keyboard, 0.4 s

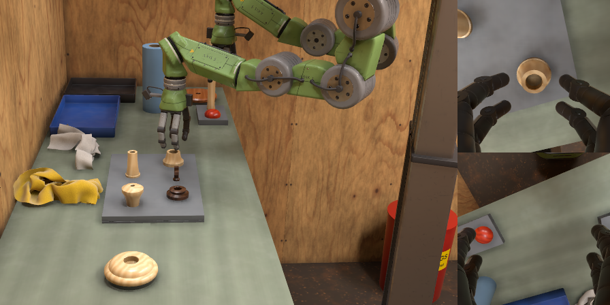R 4 518 1906, 0 100 0, -24 0 -97, 126, tips 18 -74 147, 18 74 147, -18 74 147, -18 -74 147. L -122 644 1649, 0 100 0, 24 0 97, 56, tips 18 36 146, 18 -36 147, -18 -36 147, -18 36 147. Base. Camera 735, 2 38 93, 100 -4 0

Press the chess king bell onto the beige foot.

L> a1 f22 w1
